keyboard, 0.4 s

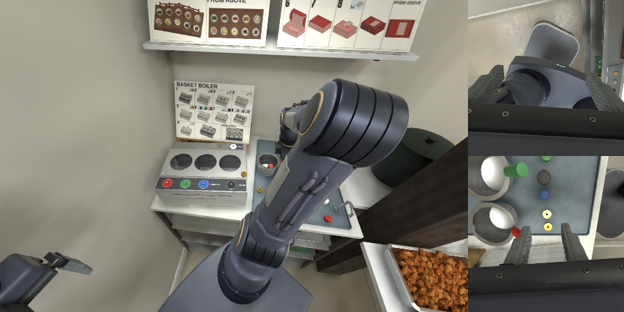R 204 530 430, 9 100 0, -6 1 -100, 39. L -312 384 -3, 0 100 0, 40 0 92, 110. Base. Head -47 48. Camera 765, 0 74 67, 100 0 0

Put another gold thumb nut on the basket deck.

R> d86 f22 s8 q1 l2
